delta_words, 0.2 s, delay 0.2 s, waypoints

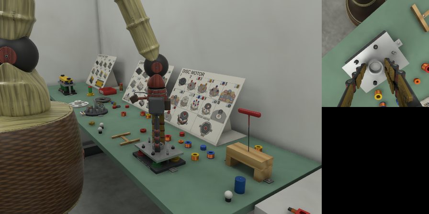R -16 382 854, 0 100 0, 5 0 100, 51. Base. Camera 449, 0 28 96, 100 1 0

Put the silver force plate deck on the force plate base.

R up 4 ccw 1 B500500500
